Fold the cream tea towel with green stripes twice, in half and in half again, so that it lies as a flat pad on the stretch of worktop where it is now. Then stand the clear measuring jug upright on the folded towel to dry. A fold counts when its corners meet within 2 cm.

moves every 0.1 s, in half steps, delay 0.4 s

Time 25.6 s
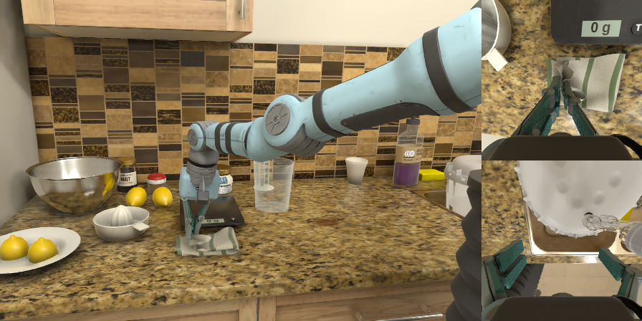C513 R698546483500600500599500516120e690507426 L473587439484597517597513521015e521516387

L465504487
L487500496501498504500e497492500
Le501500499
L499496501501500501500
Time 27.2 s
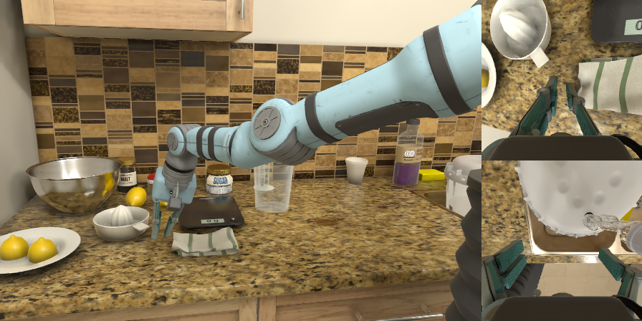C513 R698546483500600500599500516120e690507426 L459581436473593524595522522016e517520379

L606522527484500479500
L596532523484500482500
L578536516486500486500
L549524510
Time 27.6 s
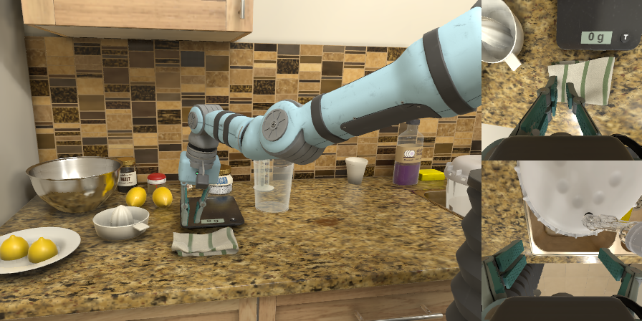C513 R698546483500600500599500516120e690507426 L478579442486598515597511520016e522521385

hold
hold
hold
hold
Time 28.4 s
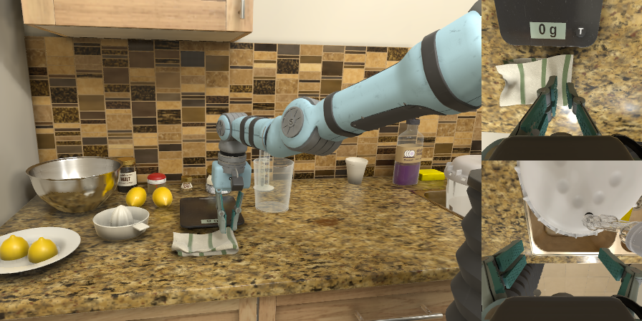C513 R698546483500600500599500516120e690507426 L494585446495600506598504520016e529520392

L511532503501504501539
L517522503
L527510504
L533504504
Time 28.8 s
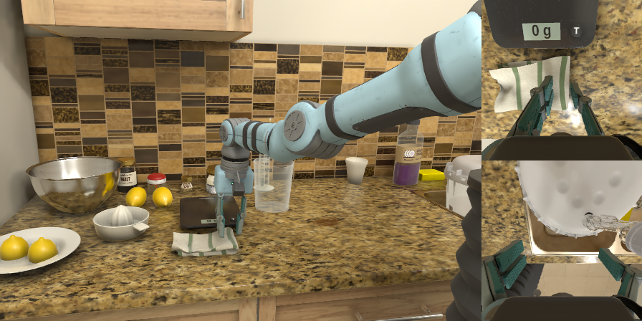C513 R698546483500600500599500516120e690507426 L496590447494599508599505516050e531522392

L533502504
L523502503
hold
hold
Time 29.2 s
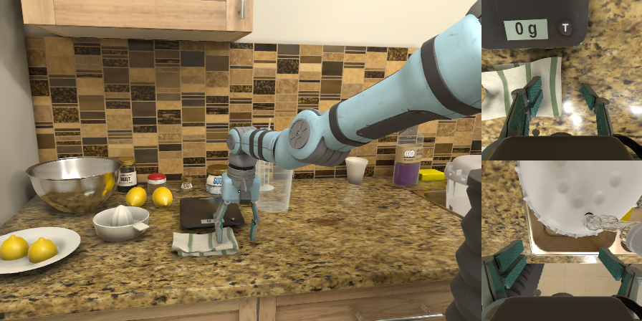C513 R698546483500600500599500516120e690507426 L501593447493599508599505515070e534526391

hold
L499498499
hold
L504500499
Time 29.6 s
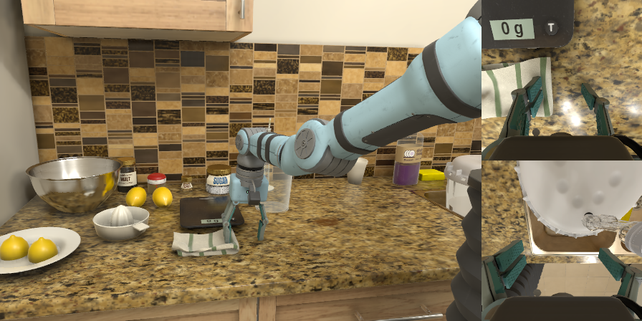C513 R698546483500600500599500516120e690507426 L504593448493599508599505515070e535528390

L510502499
L516502501501500499500
L520502503
L518502501
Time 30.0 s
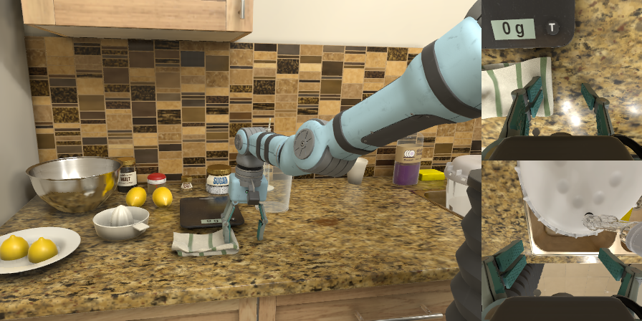C513 R698546483500600500599500516120e690507426 L504593448494599508599505515070e535528390

hold
hold
hold
hold
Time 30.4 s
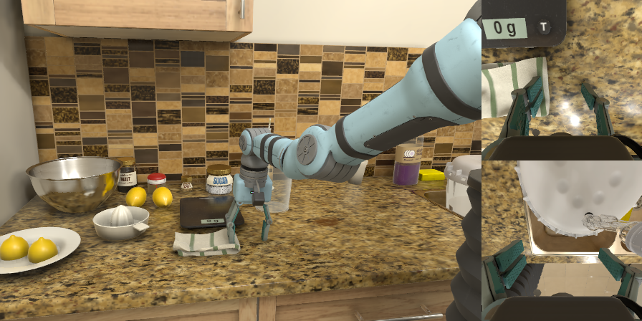C513 R698546483500600500599500516120e690507426 L507593448494599509599505515070e536531389

L508500500497500497500
L516500501493500496500
L523500503
L523500503
hold
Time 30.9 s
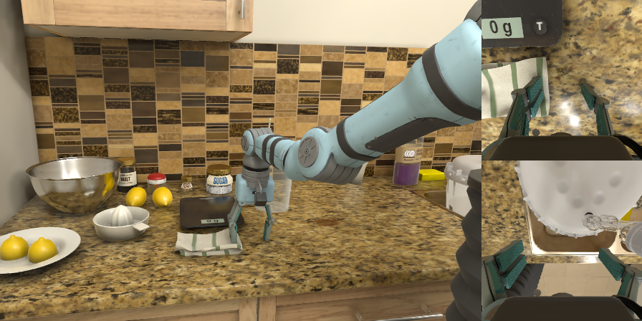C513 R698546483500600500599500516120e690507426 L508593448495600508599504515070e537531389

L506500500
hold
hold
L492464497501498501470
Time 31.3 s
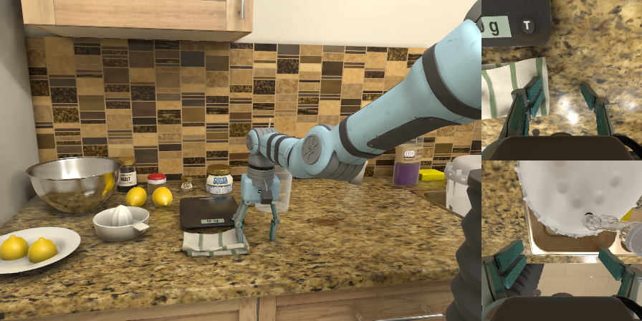C513 R698546483500600500599500516120e690507426 L512593449496600506599503515070e539530391

L479430493504498504500
L446432483507498507500
L415460474508498508500
L394480470507496510500
L387488469507496510500
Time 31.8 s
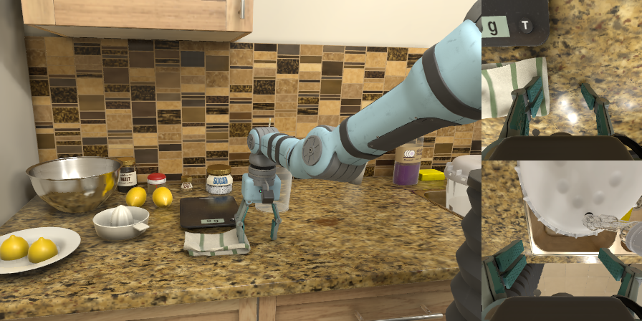C513 R698546483500600500599500516120e690507426 L511589449495600507599504516062e537532389

L385492470508496511500
L390494472510498513500
L390502474510498513500
L398510480508498511500
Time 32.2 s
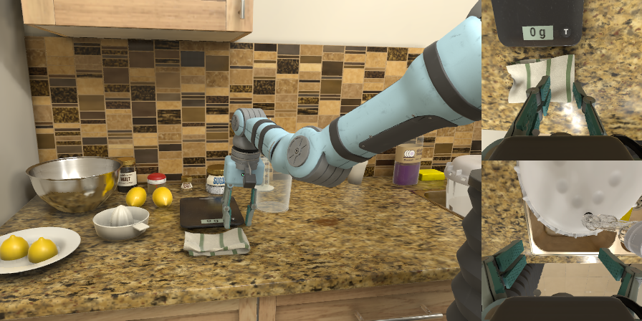C513 R698546483500600500599500516120e690507426 L494581444489599512598509518040e527528383

L435508489506498508500
L473502496
hold
hold
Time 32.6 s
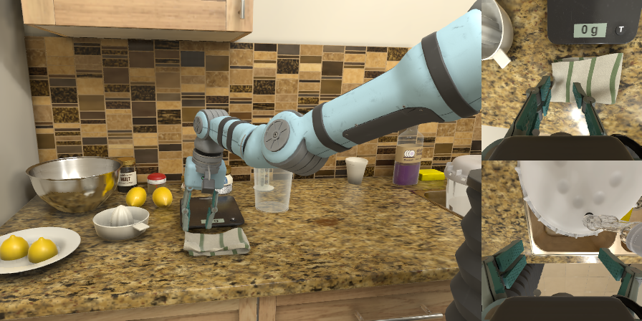C513 R698546483500600500599500516120e690507426 L471582438483597517597514520040e519519383

L530500513497502497500
L559500526496506493500
L581504533494508489500
L585510531494510486500
